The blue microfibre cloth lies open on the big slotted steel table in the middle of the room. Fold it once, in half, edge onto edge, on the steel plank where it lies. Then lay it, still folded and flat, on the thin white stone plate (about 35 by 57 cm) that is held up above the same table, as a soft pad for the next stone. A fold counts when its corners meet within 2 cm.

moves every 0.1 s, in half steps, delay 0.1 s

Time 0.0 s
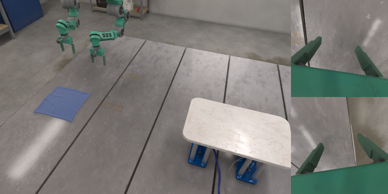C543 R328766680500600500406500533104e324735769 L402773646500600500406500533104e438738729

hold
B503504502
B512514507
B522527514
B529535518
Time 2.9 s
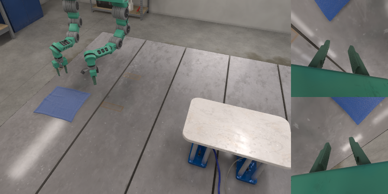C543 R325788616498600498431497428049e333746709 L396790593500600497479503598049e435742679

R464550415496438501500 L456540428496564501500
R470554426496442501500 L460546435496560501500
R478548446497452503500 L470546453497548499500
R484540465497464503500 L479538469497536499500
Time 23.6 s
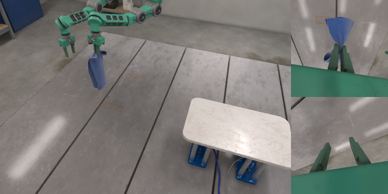C543 R367724599500600500445500416055e411665685 L422708572493599492416498554008e496664640

B481576464
B482575464
B483573465
L498498501 B483571466
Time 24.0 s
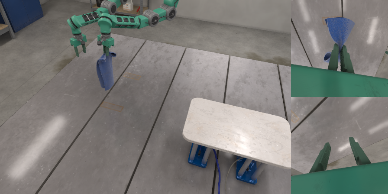C543 R387724600500600500437500423055e439666681 L438708568492599493422498562008e519664627

B483570466
B483567468
B484566468
B485561471
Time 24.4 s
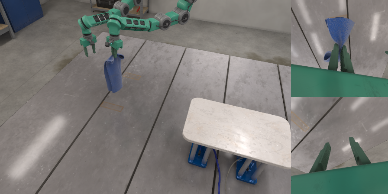C543 R404724600500600500430500429055e463665675 L452708563491599494428498570008e538664614

B485558472
B486553474
B487549476
B489545478
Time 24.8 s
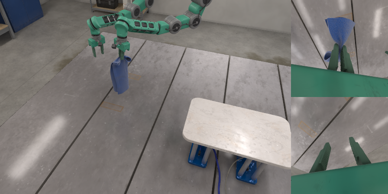C543 R418724598500600500424500435055e482665669 L464708557491599495434498575008e553664603

B490540481
B491535483
R498500501 B492529486
B494523489
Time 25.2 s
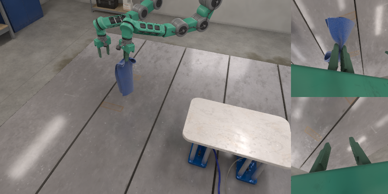C543 R428724596500600500421500439055e495665664 L471708553491599495438498579008e562664594

B495518492
B497512494
hold
hold
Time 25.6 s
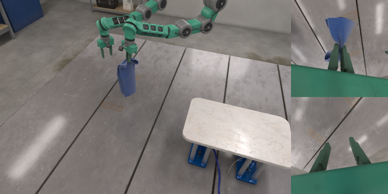C543 R432724595500600500419500441055e499665662 L474708551490599495440498580008e565664591

hold
hold
hold
hold
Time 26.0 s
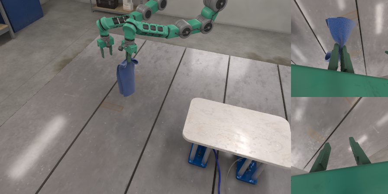C543 R431724596500600500419500441055e499665662 L473708551490599495440498580008e565664591

hold
hold
hold
hold
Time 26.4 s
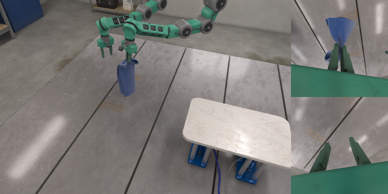C543 R431724596500600500419500441055e499665662 L473708551490599495440498580008e565664591

hold
hold
hold
hold
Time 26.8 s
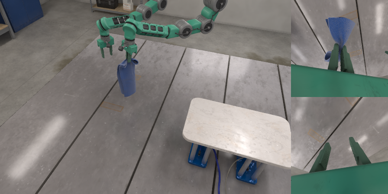C543 R431724596500600500419500441055e499665662 L473708551490599495440498580008e565664591

hold
hold
hold
hold
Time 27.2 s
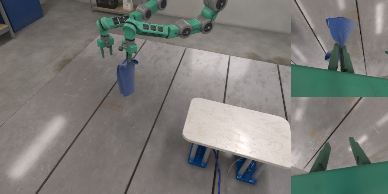C543 R431724596500600500419500441055e499665662 L473708551490599495440498580008e565664591

hold
hold
hold
hold
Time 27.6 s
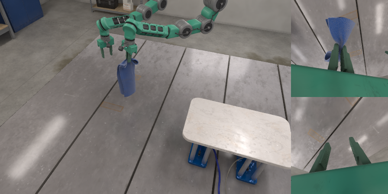C543 R431724596500600500419500441055e499665662 L473708551490599495440498580008e565664591

hold
hold
hold
hold
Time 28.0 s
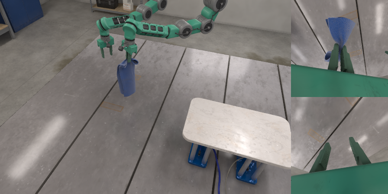C543 R431724596500600500419500441055e499665662 L473708551490599495440498580008e565664591

hold
hold
hold
hold
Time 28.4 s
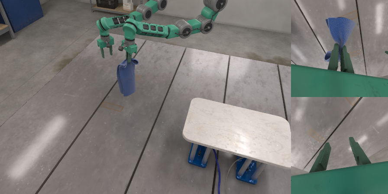C543 R431724596500600500419500441055e499665662 L473708551490599495440498580008e565664591

hold
hold
hold
hold
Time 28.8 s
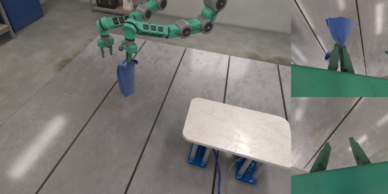C543 R431724596500600500419500441055e499665662 L473708551490599495440498580008e565664591

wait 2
L503498497
L515490482500498500500
L532480462498494501500
L550468442498488501500
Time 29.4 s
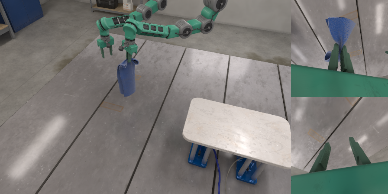C543 R431724596500600500419500441055e499665662 L475706549490599495439498579008e566664590

L563462429498486501500
L569458421498484501500
L572456418498484501500
L573456415497482499500
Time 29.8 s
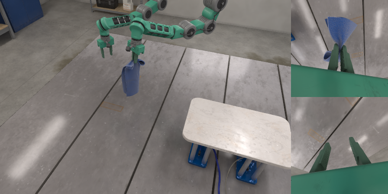C543 R432724596500600500419500441055e499665662 L488699535490599493431498573008e572663586

L572456418497482499500
L572458418496482501500
L572456418496482501500
L572456418498482501500e519484469
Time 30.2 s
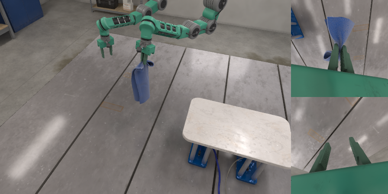C543 R431724596500600500419500441055e499665662 L502690518490599490423499564008e577659580

L572454418498482501500e517482467
L577456420496482501500e521484468
L583460427496484499500e524486471
L590464433497484499500
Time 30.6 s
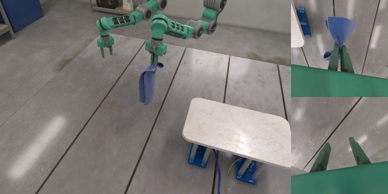C543 R431724595500600500419499441055e499665662 L517681502491599487416500555008e582656574

L593464436498484501500
L595462436498484501500
L593466438498486501500
L594466440498486501500
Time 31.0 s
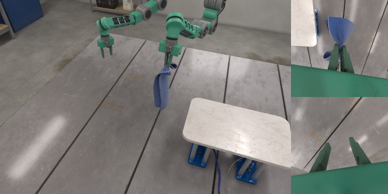C543 R432724596500600500419500441055e499665662 L536674488492599485411500546008e588652569

L596464439496484501500
L594464440496484499500
L596468439497486499500e530482469
L600480444497490499500e532490471
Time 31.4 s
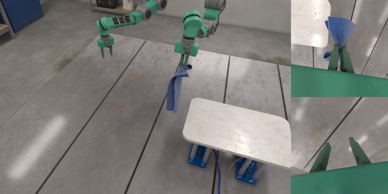C543 R432724596500600500419500441055e499665662 L555667476493598482407500537008e594648563

L603494450497492499500e536500476
Re500500500 L608510457e537510479
Re500496500 L609518460499496496500e538516481
L610522462
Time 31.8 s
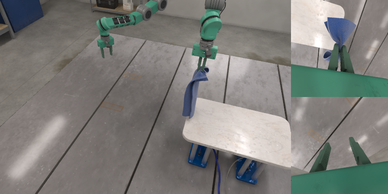C543 R431724596500600500419500441055e499665662 L576666466494598481406501534008e602649558

L607524465498498494500
L600534465
L592546466496498495500
L584556467
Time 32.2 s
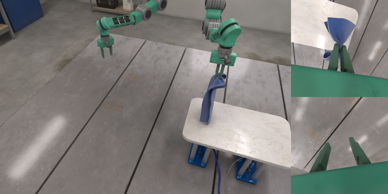C543 R431724596500600500419500441055e499665662 L597672459497598481406504533008e609652555

L578562468496500495500
L574564470
L572564470496498495500
L574566470496498495500
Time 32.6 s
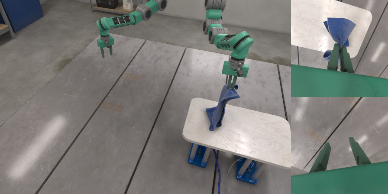C543 R431724596500600500419500441055e499665662 L613685452499598480406506533008e615658553

L572566468494498494500
L570568469492498494500
L570568469492498494500
L570570469492500494500
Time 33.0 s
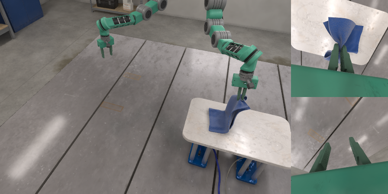C543 R431724596500600500419500441055e499665662 L627699446503597476406510532008e620663552

L570570469490500495500
L570570469490498495500
L570570469489498493500
L568566470491500492500
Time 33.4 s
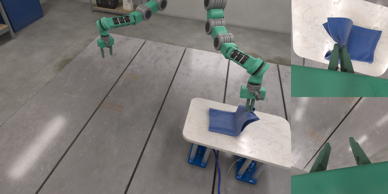C543 R431724596500600500419500441055e499665662 L642713440506596472406515531008e625665550

L563564473492500494500
L551554477492500496500
L543548482
L537544484495498497500
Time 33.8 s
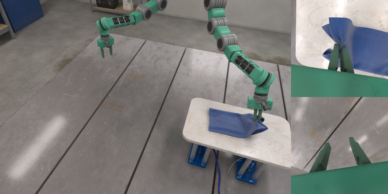C543 R432724596500600500419500441055e499665662 L654725435508594467407519530008e629664547

L535542484495498497500
L532540488495500497500
L526532489496500499540
L515518495497498499540
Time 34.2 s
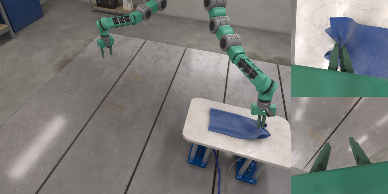C543 R432724596500600500419500441055e499665662 L661733432509593465407520530008e632662545

L506502498497498499540
L499492503497500499540
L497490505500500500540
L499492504500500500537
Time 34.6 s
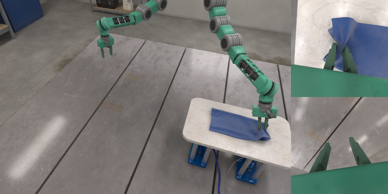C543 R431724596500600500419500441055e499665662 L662734432510593464407521529027e632663546

hold
L500500500
hold
hold
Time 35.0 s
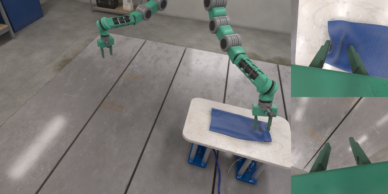C543 R431724596500600500419500441055e499665662 L662733432510593464407521529060e632663546

hold
hold
L498480507
L497460516
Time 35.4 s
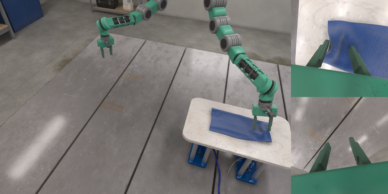C543 R431724596500600500419500441055e499665662 L662732432510593464407521529060e632664547

L495440529
L495432542
L498430558
L500436571
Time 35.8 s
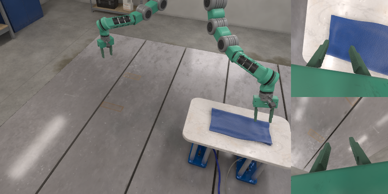C543 R431724596500600500419500441055e499665662 L661718440510592463407522529060e631670555

L501442582
Re500498500 L501442582e494534552
L504446577
L504450570
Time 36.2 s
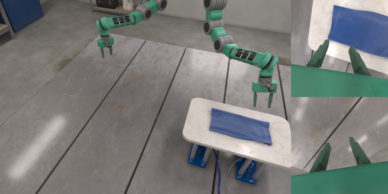C543 R431724596500600500419500441055e499665662 L661707456510592463407522529060e629677566

L503460556
L500472540
L500486521
L501494508
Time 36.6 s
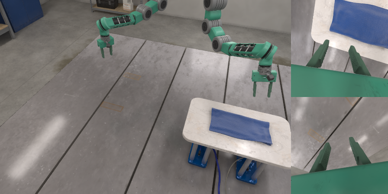C543 R431724596500600500419500441055e499665662 L662700465510593463407522529060e629679571

hold
hold
hold
hold
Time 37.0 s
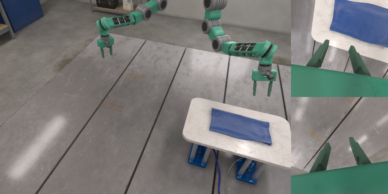C543 R431724596500600500419500441055e499665662 L662700465510593464407521529060e629678571

hold
hold
hold
hold
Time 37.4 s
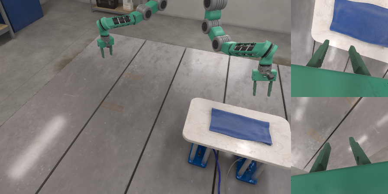C543 R431724596500600500419500441055e499665662 L662700465510593464407521529060e629678571

done
